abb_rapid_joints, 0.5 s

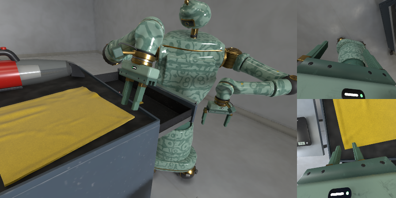R joints 107 32 -68 76 118 -139 -53, 661 -261 1012, 27 -20 -94, -61 -79 -1, 36. L joints 92 44 -99 136 103 -102 125, 360 149 774, 0 0 -100, 0 -100 0, 110. Torso joints 200. Camera 1074 -196 1241, -89 -2 -45, -6 100 8
T_ROB_R: MoveAbsJ [106.7,31.6,-67.5,76.1,118.1,-139.0,-52.8], vmax, fine, tool0;
T_ROB_R: g_MoveTo 35.7;
T_ROB_L: MoveAbsJ [92.3,43.7,-98.7,135.7,102.9,-102.1,125.4], vmax, fine, tool0;
T_ROB_L: g_MoveTo 110.0;
Set_torso [200.1];

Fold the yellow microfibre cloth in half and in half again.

T_ROB_R: MoveAbsJ [103.4,32.7,-67.1,78.9,115.0,-136.5,-53.0], vmax, fine, tool0;
